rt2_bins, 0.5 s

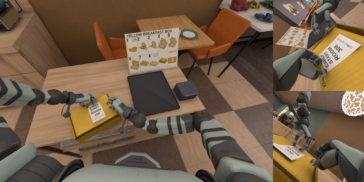R 413 179 854, 29 73 -62, 52 43 74, 18, tips 13 24 104, 18 54 105, 4 55 105, -10 54 102. L 420 305 833, 2 -3 -100, -67 74 -4, 25, tips 13 -22 104, 18 -59 105, 4 -59 105, -11 -59 102. Base. Head 4 55. Camera 124 4 1430, 57 4 -82, 7 -100 0

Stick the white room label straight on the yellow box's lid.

0 132 132 115 128 128 128 199 128 128 128 128 128 128 128 128 128 128 128 128 128 128 128 128 128 128 143 128 129 128 128 128 128 128 128 128 128 128 128 128 128 128 128 128
